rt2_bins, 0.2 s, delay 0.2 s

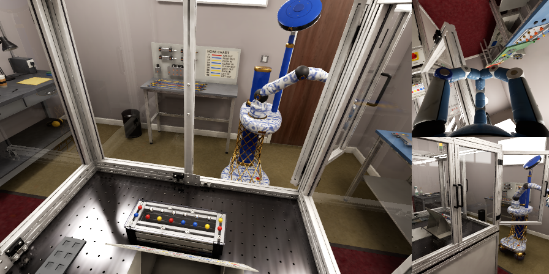R 296 593 1115, 75 24 -62, 28 72 63, 0, tips 0 -8 133, 7 3 134, -7 4 134. Base. Camera 1691 -217 1682, -84 -11 -52, -15 99 5

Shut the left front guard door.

0 128 128 128 128 128 128 255 128 128 128 128 128 128 128 128 128 128 140 128
